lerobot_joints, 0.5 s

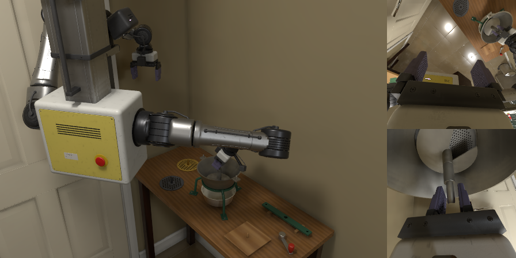R joints 60 81 -90 115 -84 43 -49, 391 -357 203, 15 48 -86, -96 30 0, 28. L joints 148 7 -116 101 -33 72 -110, 377 -43 604, 0 0 -100, 0 -100 0, 94. Torso joints 483. Base. Camera -912 -600 1069, 86 23 -46, 26 -97 -1
{"right_j1.pos": 59.7, "right_j2.pos": 81.0, "right_j3.pos": -89.7, "right_j4.pos": 115.5, "right_j5.pos": -83.6, "right_j6.pos": 42.7, "right_j7.pos": -49.1, "right_grip.pos": 29, "left_j1.pos": 147.5, "left_j2.pos": 6.8, "left_j3.pos": -116.3, "left_j4.pos": 100.7, "left_j5.pos": -33.5, "left_j6.pos": 72.5, "left_j7.pos": -109.8, "left_grip.pos": 100, "t1.pos": 482.9, "forward.pos": 0.0, "left.pos": 0.0, "turn_left.pos": 0.0}

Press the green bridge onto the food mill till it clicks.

{"right_j1.pos": 61.8, "right_j2.pos": 90.1, "right_j3.pos": -85.8, "right_j4.pos": 115.6, "right_j5.pos": -76.6, "right_j6.pos": 50.8, "right_j7.pos": -55.6, "right_grip.pos": 61, "left_j1.pos": 147.5, "left_j2.pos": 6.8, "left_j3.pos": -116.3, "left_j4.pos": 100.7, "left_j5.pos": -33.5, "left_j6.pos": 72.5, "left_j7.pos": -109.8, "left_grip.pos": 100, "t1.pos": 482.9, "forward.pos": 0.0, "left.pos": 0.0, "turn_left.pos": 0.0}
